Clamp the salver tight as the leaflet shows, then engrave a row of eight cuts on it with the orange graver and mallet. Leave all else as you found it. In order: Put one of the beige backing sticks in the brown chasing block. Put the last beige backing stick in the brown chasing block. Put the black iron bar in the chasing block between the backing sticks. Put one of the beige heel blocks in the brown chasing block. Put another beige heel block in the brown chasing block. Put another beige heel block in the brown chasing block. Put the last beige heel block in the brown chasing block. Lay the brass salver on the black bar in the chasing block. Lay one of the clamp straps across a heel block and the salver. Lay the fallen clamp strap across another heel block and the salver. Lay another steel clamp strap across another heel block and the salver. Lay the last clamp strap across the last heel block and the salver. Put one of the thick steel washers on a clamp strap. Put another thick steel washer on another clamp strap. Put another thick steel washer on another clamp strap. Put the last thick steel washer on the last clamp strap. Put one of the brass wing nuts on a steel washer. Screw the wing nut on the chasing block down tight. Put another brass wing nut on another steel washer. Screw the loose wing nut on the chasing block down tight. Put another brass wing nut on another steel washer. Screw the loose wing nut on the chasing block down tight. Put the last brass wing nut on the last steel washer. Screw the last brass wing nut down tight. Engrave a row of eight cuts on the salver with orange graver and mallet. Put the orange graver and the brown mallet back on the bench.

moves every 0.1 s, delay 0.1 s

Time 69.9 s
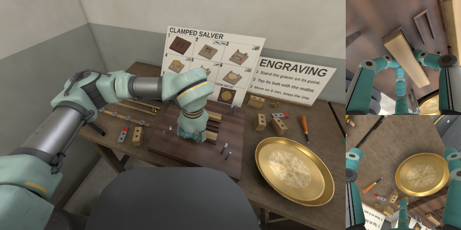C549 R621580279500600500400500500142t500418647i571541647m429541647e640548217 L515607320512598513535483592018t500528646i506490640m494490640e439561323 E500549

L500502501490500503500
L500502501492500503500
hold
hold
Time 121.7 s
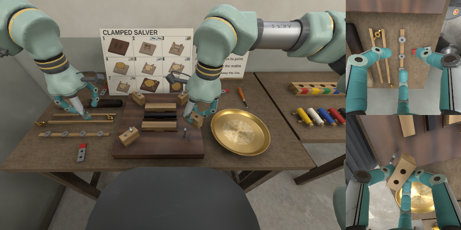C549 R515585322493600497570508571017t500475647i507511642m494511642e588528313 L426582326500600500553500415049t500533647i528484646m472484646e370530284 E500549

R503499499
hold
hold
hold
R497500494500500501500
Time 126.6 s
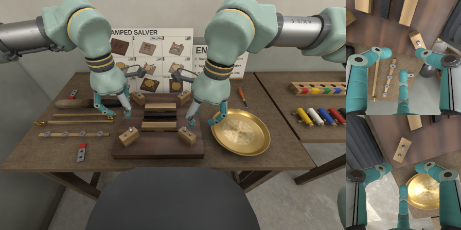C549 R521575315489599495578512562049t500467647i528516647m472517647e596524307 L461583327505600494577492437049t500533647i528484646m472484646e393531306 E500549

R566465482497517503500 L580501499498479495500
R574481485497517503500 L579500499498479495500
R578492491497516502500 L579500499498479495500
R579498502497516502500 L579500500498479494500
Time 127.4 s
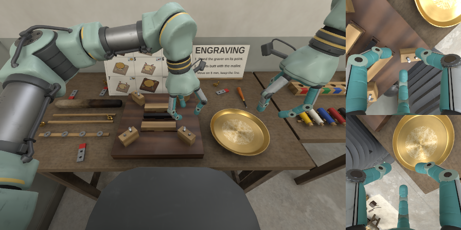C549 R568568318479598495594522528049t500467647i528516647m472517647e629530275 L514585328519598495596481480049t500533647i528484646m472484646e434539323 E500549

R552544527498517502500 L566526499500480494500
R542558521499516502500 L552532499500483495500
R533564517499515502500 L534533499501488496500
R524560512500513502500 L517526499
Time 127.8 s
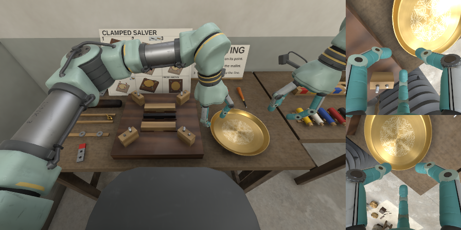C549 R583585326475597497596525509049t500467647i528516647m472517647e633540268 L533594328524597499597476499049t500533647i528484646m472484646e448547323 E500549

R514548507 L506515498
R507533503501505500500
R502517500
L499499499
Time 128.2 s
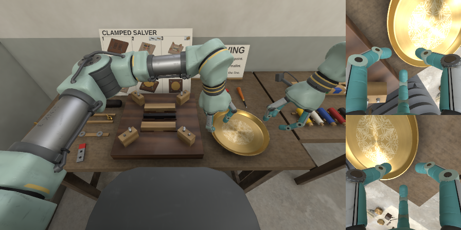C549 R587598329474596499596526502049t500467647i528516647m472517647e635546266 L535599328526597501597474501049t500533647i528484646m472484646e450550323 E500549

hold
hold
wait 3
R497498499
hold
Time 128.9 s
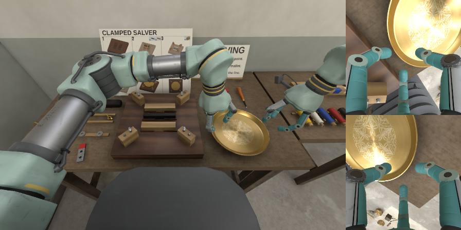C549 R587599328474596500596526501049t500467647i528516647m472517647e635546266 L535599328526597501597474501049t500533647i528484646m472484646e450550323 E500549

hold
hold
R499498499
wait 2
R498505499 L497506499
R497512498 L495513499
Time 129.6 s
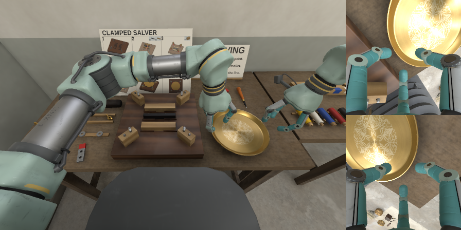C549 R587599329474596500596526502049t500467647i528516647m472517647e635546266 L535599328526597501597474501049t500533647i528484646m472484646e450551323 E500549

R496518498 L494519498499499500500
R497520498 L495520498
R498519498 L497520498
R499519498 L499519499
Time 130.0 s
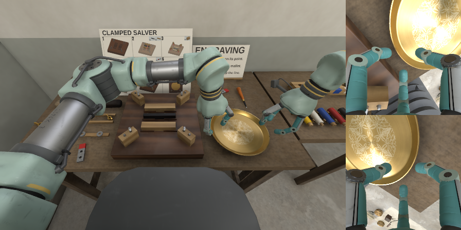C549 R586605328474596500596526501049t500467647i528516647m472517647e635548266 L533605327526597500597474502049t500533647i528484646m472484646e448555323 E500549

R499518499e498502503 L499519499
R499516499e498502505 L499517499
R499510499 L499511499
L499505499
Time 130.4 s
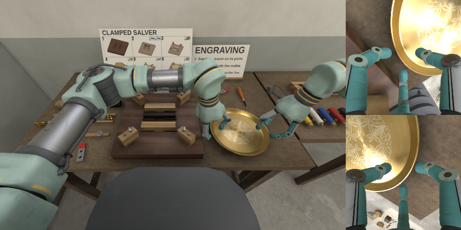C549 R586611328474597500596526502049t500467647i528516647m472517647e635549267 L533611327526597500597475502049t500533647i528484646m472484646e448559323 E500549

hold
hold
R499499499
hold
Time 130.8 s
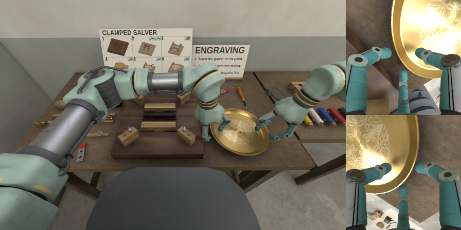C549 R586612328474596500596526501049t500467647i528516647m472517647e635549267 L533612327526597500597474502049t500533647i528484646m472484646e448559323 E500549

hold
Rt500504500i496498500m504498500 Lt500495500i497502500m503502500
Rt500505500m504497500 Li496502500m504502500
Rt500505500i495497500m504497500 L499499499t500495500i496502500m504502500
Rt500505500i495497500m505497500 Lt500495500i496502500m504502500
Rt500505500i496497500m505497500 Lt500495500i496502500m504502500
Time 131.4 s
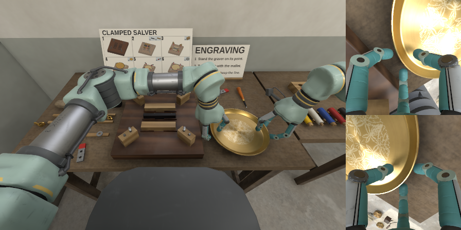C549 R586612328474596500596526501040t500472647i524514647m476514647e635549267 L533612327526597500597474502040t500527647i524486646m476486646e448559323 E500549

Rt500505500i495497500m505497500 Lt500495500i496502500m504502500
Rt500505500i495497500m505497500 Lt500495500i496502500m504502500
R499499499t500505500i495497500m505497500 Lt500495500i496503500m504502500
Rt500505500i495497500m505497500 Lt500495500i496503500m504503500
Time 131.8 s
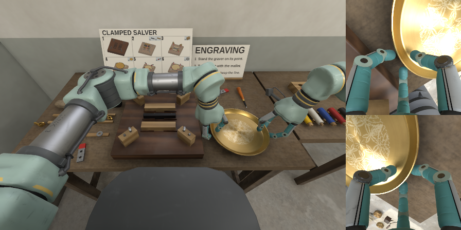C549 R586612328474596500596526501027t500479647i518510647m481511647e635549267 L533612327526597500597474502029t500521647i520488646m480488646e448560323 E500549

Rt500505500i495497500m505497500 Lt500495500i496503500m504503500
Rt500505500i495497500m505497500 Lt500495500i496502500m504503500
Rt500505500i499500500m505497500 Lt500495500i496502500m504502500
Rt500505500m501500499 Lt500495500i496502500m504502500
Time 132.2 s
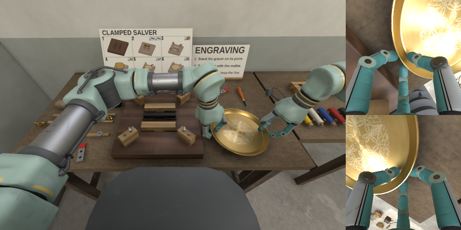C549 R586612328474596500596526501015t500485647i514508647m487508647e635549267 L533612327526597500597474502017t500515647i515491647m485491647e448560323 E500549

Rt500505500 Lt500495500i496502500m504502500
Rt500505500i501500499 Lt500500499i496503500m504502500
Rt500502500i499499499m500499500 Lt500501499i496503500m504503500
Rt500505497i491494496m508494496 Li500501500m505503500
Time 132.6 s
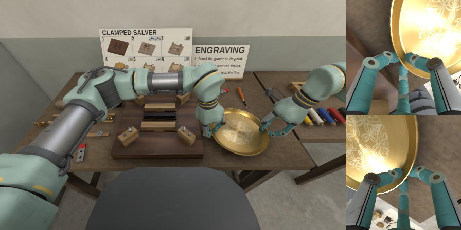C549 R586612328474596500596526502012t500490647i514509647m487508646e635549267 L533612327526597500597474502010t500513647i512493647m489493647e448560323 E500549

Rt500511493i483490491m516490491 Lm505503500
Rt500515490i480488487m520487486 Lt500496498i495503497m504503497
Rt500515491i485489490m516489489 Lt500490495i486508492m510507492
Ri489488491m513488490 Lt500484491i480511487m516510487
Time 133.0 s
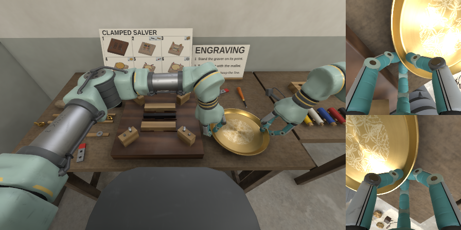C549 R586612328474596500596526501003t500492645i507508644m494507644e635549267 L533612327526597500597474502006t500513646i510494646m493495647e448560323 E500549

Rt500513493m512487491 Lt500484491i483511488m516511487
Li486511490m515510489
Li486512490m515511489
R499497499i490487491m511487490
hold
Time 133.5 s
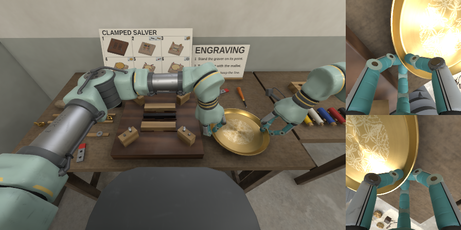C549 R586612328473596500596527501002t500491645i507507644m494507645e635549266 L533612327526597500597474502001t500511645i506495645m494496645e448560323 E500549

hold
Ri490486491m510486490 Li487513489m514512488
R499497499 L499497499
R499492499 L499492499
R499486499t500514492i491486492m510485490 L499486499
R499477499500500499500 L499477499
R499470499 L499470499t500486493i488514489m513513489
